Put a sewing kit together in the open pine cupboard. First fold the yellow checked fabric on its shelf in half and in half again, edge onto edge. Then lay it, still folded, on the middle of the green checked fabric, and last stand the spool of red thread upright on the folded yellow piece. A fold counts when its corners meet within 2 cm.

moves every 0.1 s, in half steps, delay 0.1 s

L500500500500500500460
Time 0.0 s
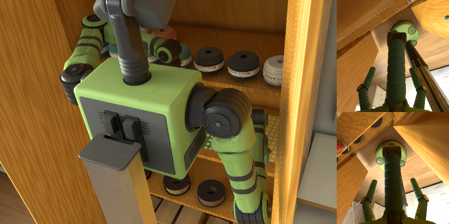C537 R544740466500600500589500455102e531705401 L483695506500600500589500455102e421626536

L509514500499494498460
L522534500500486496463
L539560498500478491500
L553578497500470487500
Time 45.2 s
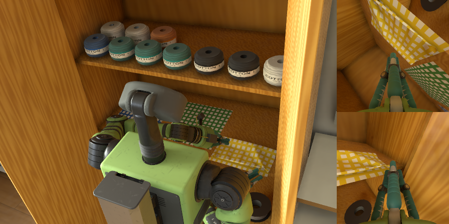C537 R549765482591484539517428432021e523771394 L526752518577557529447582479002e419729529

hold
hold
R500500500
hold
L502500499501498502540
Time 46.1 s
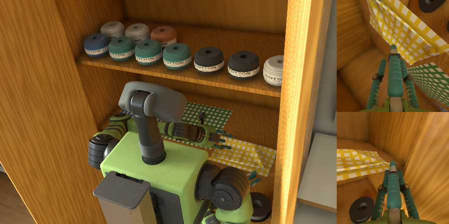C537 R548765481590486541520429432021e523770392 L527752518572562530444578473052e422728530

L525504496476474528540
L527504495475474529531
L527504495475474529500
L527506495476474528500
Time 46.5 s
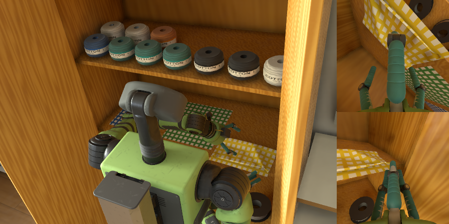C537 R548766480590486541520429432021e523770392 L532754518556577530438563453098e436726529

L525506496476474528500
L525506496476474528500
L525506496476474528500
L524508494476472528500
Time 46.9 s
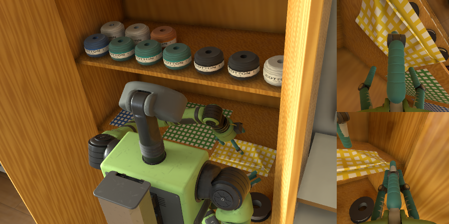C537 R548766481590486541520429432021e523770392 L537755517537590524437543435098e450722526

L524510494475474526500
L521514493477474525500
L518516495479476525500
L513520495480478522500
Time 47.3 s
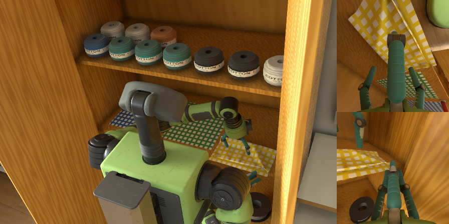C537 R548766481590486541520429432021e523770392 L541757516517597515444522420098e463719521

L509524495483482520500
L507528496486484516500
L507534496489488513500
L505538497491490509500
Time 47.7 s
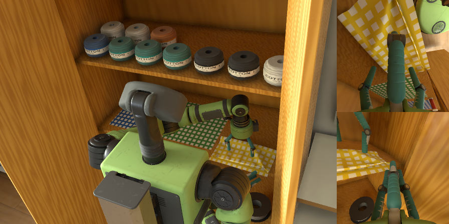C537 R548766481590486541520429432021e523770392 L543761515504600505452507413098e471717515

L502538499
L500532500
hold
L500508500
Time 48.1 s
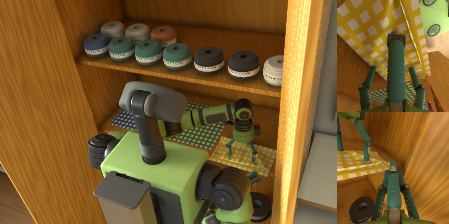C537 R548766481590486541520429432021e523770392 L543767515501600502455502411098e473719512

hold
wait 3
L500502500
hold
L496502493
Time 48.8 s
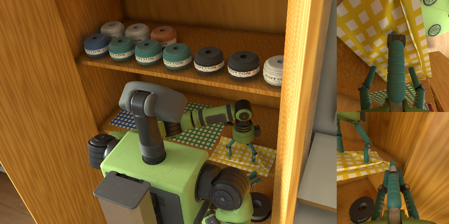C537 R548766481590486541520429432021e523770392 L543768515501600502455503411098e473719512

L493502486
L490500480
L488500481
L489500483
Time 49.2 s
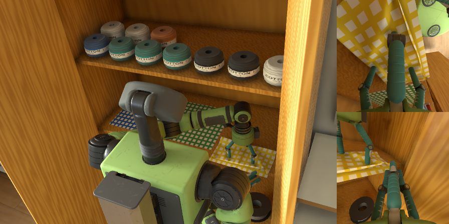C537 R548766481590486541520429432021e523770392 L542768512501600503455503411098e472720513

L492500484
hold
hold
hold
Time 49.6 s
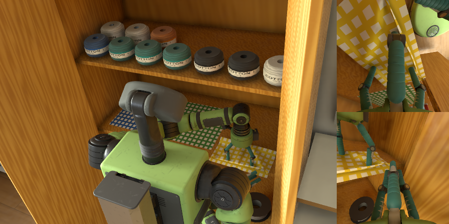C537 R548766481590486541520429432021e523770392 L541768510501600503455503411098e471722513

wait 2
L501492502
L503484505
L508484516
L512492523
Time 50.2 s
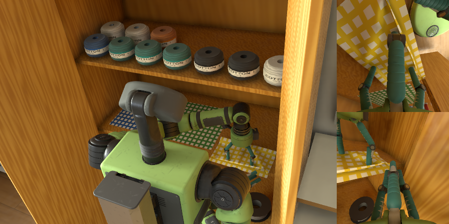C537 R548766481590486541520429432021e523770392 L541767510501600502455503411098e471721513

L511504521
L507514514
L503518505
L501516502
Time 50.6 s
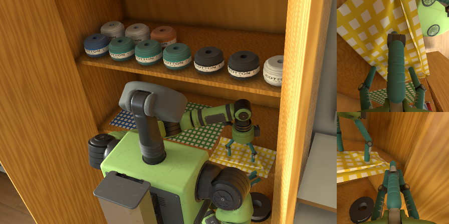C537 R548766481590486541520429432021e523770392 L543767514501600502455502411098e473719512

hold
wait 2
L500504500
hold
L497504495
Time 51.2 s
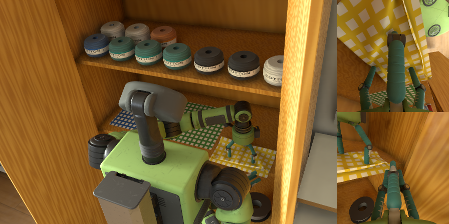C537 R548765480590486541520429432021e523770392 L543769514501600502455503411099e473720512

L494504489
L492504484
L491504482
L492504484
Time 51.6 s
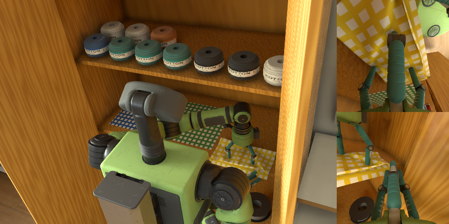C537 R548766480590486541520429432021e523770392 L542769512501600502455503411099e472721512

L493504486
hold
hold
hold
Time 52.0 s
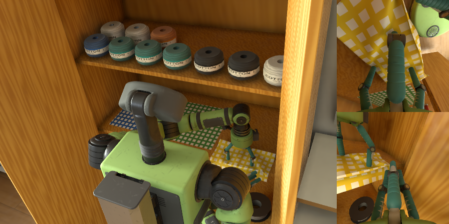C537 R548765480590486541520429432021e523770392 L541769510501600502455503411099e471722513

hold
hold
hold
hold
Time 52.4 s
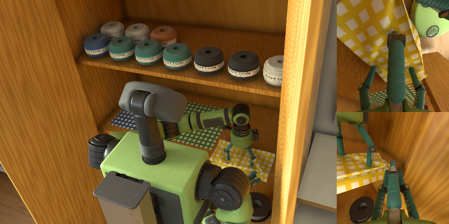C537 R548765480590486541520429432021e523770392 L541769510501600502455503411099e471722513

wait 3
R500500500503500501500
R501502502506498503500
R503502501514494509500e498498492
R504504503524490515500e496496484
R505506502532486522500e490492476
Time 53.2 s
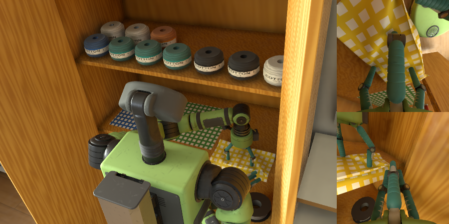C537 R548766481590487542523432430021e523770392 L541769510501600502455503411099e471722513

R505508502542482528500e489490470
R505508502550478535500e486488464
R505510502554476539500e484486461
R504508500557476545500e483484459
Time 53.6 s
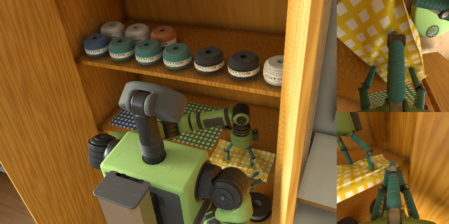C537 R549767481587490548540456420021e521768387 L541769510501600502455503411099e471722513

R504508498559476548500e482482457
R504506498560478550500e485482458
R503506496557478549500e486480460
R501504497551480546500e486480464
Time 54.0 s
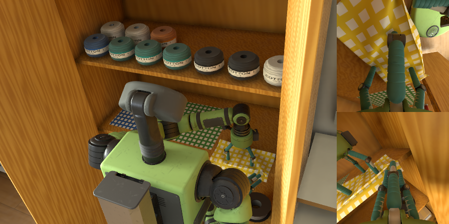C537 R550768481581495558558500419021e518766380 L541769510501600502455502411099e471722513

R500502496545484542500e487480466
R500500496537486537500e490484472
R500500496529490530500
R498502496519492519500e494492485
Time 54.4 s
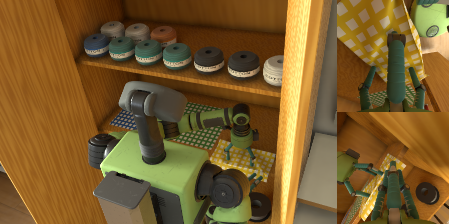C537 R550769480575499566561539431021e516762374 L541769510501600502455503411099e471722513

R499500498510496511500
hold
hold
hold
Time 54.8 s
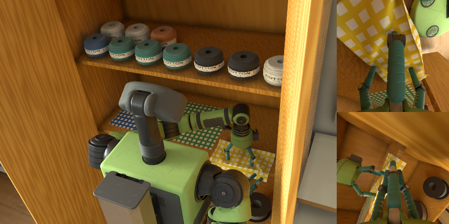C537 R550769480573500568559550437021e515761372 L541769510501600502455502411098e471722513

hold
R500502500500500500540 L502480499502502499500
R501502502498500501540 L507458501505504497500e501468511
R501502502498500501540 L518444504512510489500e501450520
R500500500500500500535 L529446508520516483500
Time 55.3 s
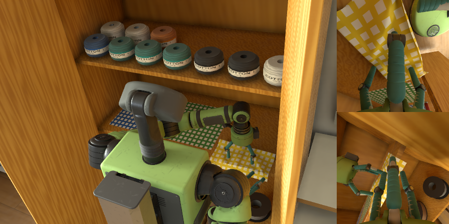C537 R550769480573500568559550437054e515761372 L541764510502600504453505412098e471720513

L536454508527520479500
R503500501 L542460507528522476500
R510500511 L547468505528522476500
R519500519 L551474503528524476500
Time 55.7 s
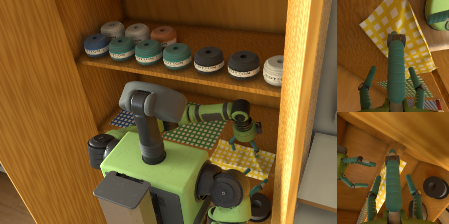C537 R550769480573500568559550437077e515761372 L548756512517597519445525420098e471714516

R526500529 L556482495530524475500
R530500532 L560488494530522475500
R531500533 L560492489528522476500
R527500531 L558494490526520477500
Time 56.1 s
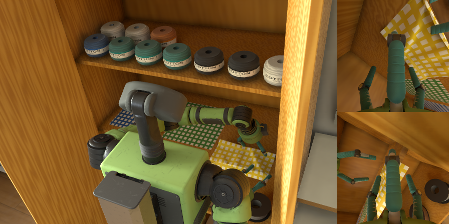C537 R554769485573500568559550437077e516763376 L558753511534588532440547435098e473712515

R525500526 L551494489521518480500
R518498522 L543496491519516484500
R510494511 L533498494516512487500
R501488502 L524498494512510489500
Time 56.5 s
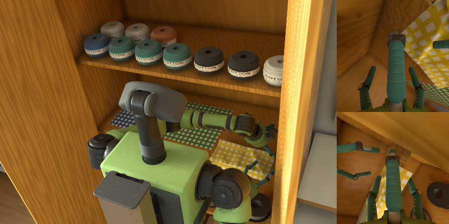C537 R559769490573500568559550437077e518766380 L567752510547579539439561449098e475712513

R492482489
R487478480 L505498497
R491482482
R494488489 L500500500
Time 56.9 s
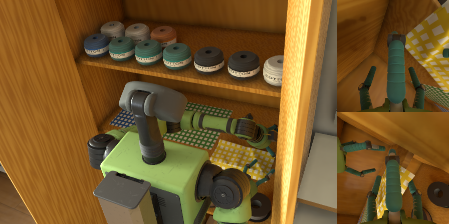C537 R557766488573500568559550437077e517765379 L569752509551575541440566454098e475713512

R498496496
hold
hold
hold
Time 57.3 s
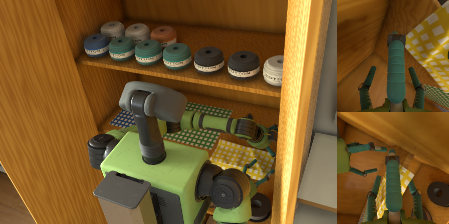C537 R557765487573500568559550437077e517765378 L569752509552575541440566454098e475713512

hold
hold
hold
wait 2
R500500500500500500460 L500500500500500500460
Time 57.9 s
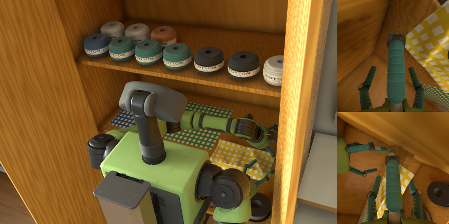C537 R557765487573500568559550437077e517765378 L569752509551575541440566454098e475713512

R500502500500500500460 L502502499500500500460
R500504500500500500460 L503514492500500500460
R500506500500500500460 L503526485500500500460
R501504502500500500465 L504538478500500500469
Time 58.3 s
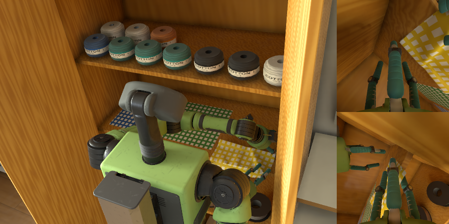C537 R557765487573500568559550437029e517765378 L569753508551576541440566454047e475713512

R501506502 L504544478
L504544482
L501538488
L500532496
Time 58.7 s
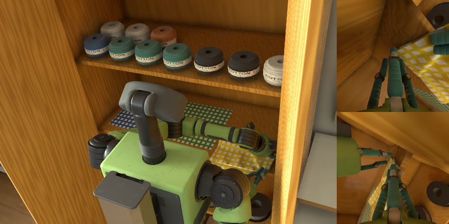C537 R557766487573500568559550437004e517765378 L570761505551575541440566454030e477717509

L499524498
L500514500
L500506500
hold
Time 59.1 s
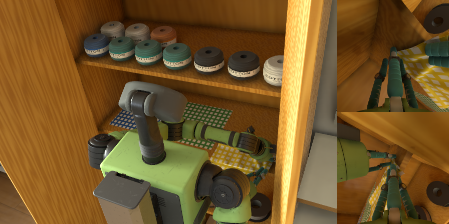C537 R557766487573500568559550437004e517765378 L570764504552575541440566454030e476719508

hold
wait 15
R505502497 L500510500498500501470
R506502495 L500512500
R508500494 L502512499
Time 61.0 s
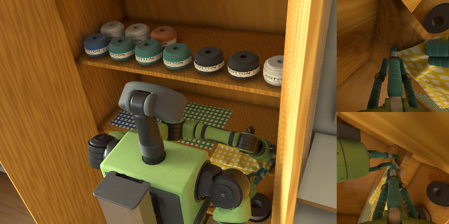C537 R557766487573500568559550437004e517765378 L570764504552575541440566454028e476719508

R508500494 L503506501
hold
hold
hold
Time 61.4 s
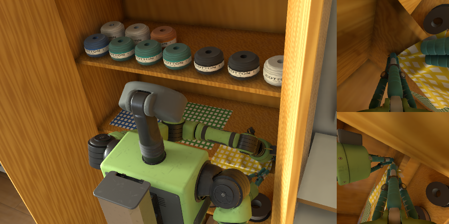C537 R558766486573501568559550437004e518764377 L570765504551576541440566454002e476720508

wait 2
R500496500498500496500 L498492501
R498494501496500493500 L498482501499500498500
R498490501492500484500 L499476503
R496488502490500476500 L497480504498498496500
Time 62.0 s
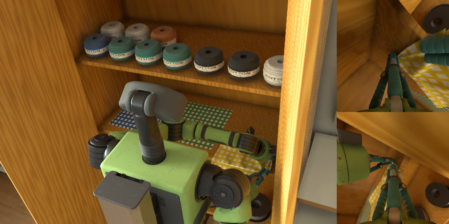C537 R558766486573500568560548436004e518764377 L570764504552576540440565454002e476720509

R495486503486500469500 L495482503497498495500
R495486503482500466500 L493484504496498493500
R493486504482500466500 L493484504495500491500e485492519
R493488504483500468500 L493486504496500493500e484494517
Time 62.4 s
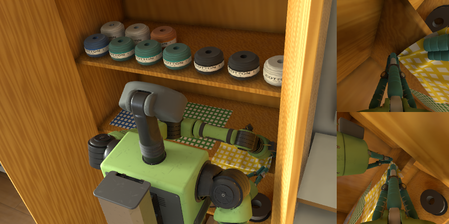C537 R557763486572493569567532433004e519764377 L569761505553575540443567452002e475719511

R496490505485500472500 L495488503496500493500
R497492504487500475500 L495490503497500495500
R496492502490500480500 L496492502497500495500
R496494502493500486500 L496494502
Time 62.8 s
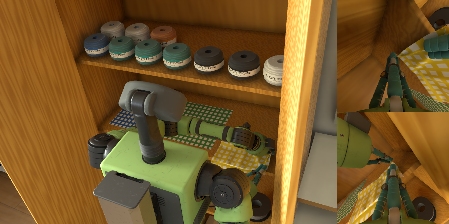C537 R557761487571487570571513431004e521764377 L568758505557573538446568451002e472718513

hold
hold
hold
hold
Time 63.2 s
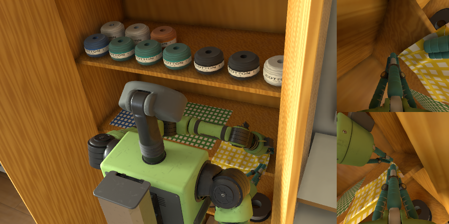C537 R556761487570484570571506430004e521764377 L568758506558572537447568450002e471718514

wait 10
R496496502496500493500 L496496502499498498500
R493492504492500484500 L493492504498496496500
R489486506487500475500 L486488507496496493500
R486482507486500469500 L482484509496494493500
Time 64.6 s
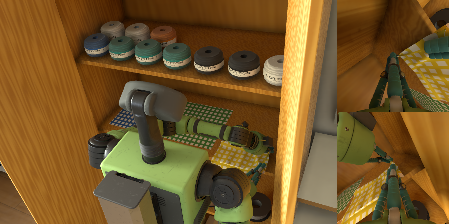C537 R555760487569483571572500430004e521764377 L567757506558572538448569449002e471718514

R482480509484500465500 L480482510494494492500
R480480510481500463500 L480480513494494492500
R481480512480500461500 L480482513494494492500
R481478512480500461500 L480482513495494491500
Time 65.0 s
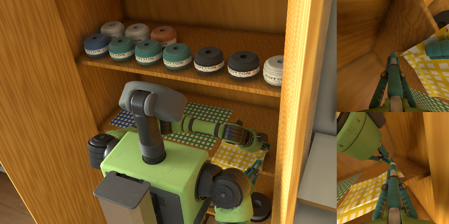C537 R552756489564476573569477431004e522764378 L563754508561570537454569445002e467719517

R480478513480500461500 L479482511495494491500
R479480511480500461500 L479482511494494492500
R477480512481498460500 L478484514494494492500
R477482512481498460500 L478484514493494490500
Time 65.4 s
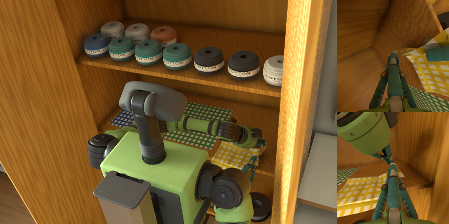C537 R549753491558470576560453436004e523764378 L559750510563568537460570441002e462720521

R478482514480500461500 L478486514493494490500
R477484512480500461500 L477486512493494490500
R477484512481500463500 L472486515493492490500
R477488512481500465500 L466486518492490489500
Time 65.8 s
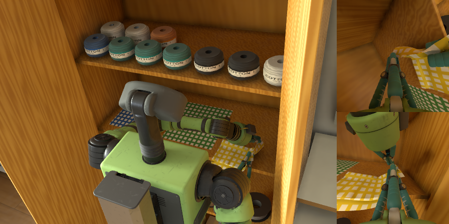C537 R545749493550467580547432443004e524764378 L555748512566566537466569436002e457721523

R476490515481500465500 L468488517492492489500
R474492516481500463500 L471490518493494490500
R473492514481500460500 L474494516494494492500
R475496513481500460500 L475498513494494492500
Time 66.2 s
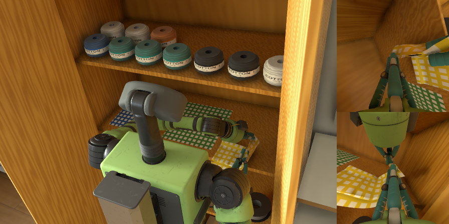C537 R540748496542466584529417452004e524764378 L550745515568563537474568431002e451723526

R475500513480498461500 L477500512492494493500
R473502514480498461500 L478502514492494493500
R473506514480500461500e483502498 L478506514492494493500
R473510514480500461500 L475510513494494492500e463512508
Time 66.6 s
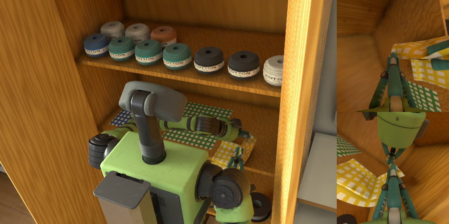C537 R535747498533467588508408463004e524764378 L545745518570562536480566427002e445725527

R476512515480500461500 L470514516492494489500
R476514515480500461500 L465518519489494488500
R477516512480500461500 L465522519489494488500
R475516513480500461500 L471518518490494489500
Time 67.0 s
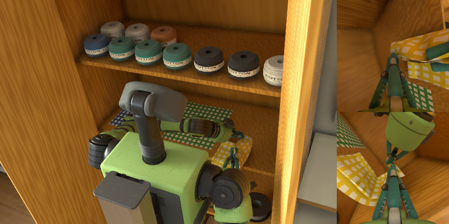C537 R531750501526471592484405474004e520765378 L540748520572559536487562423002e437728528

R475516513480500461500 L475516513493494490500
R475518513480500461500 L477516512494494492500
R477520512480500461500 L475518513494496492500
R475520513480500461500 L476520515492496493500
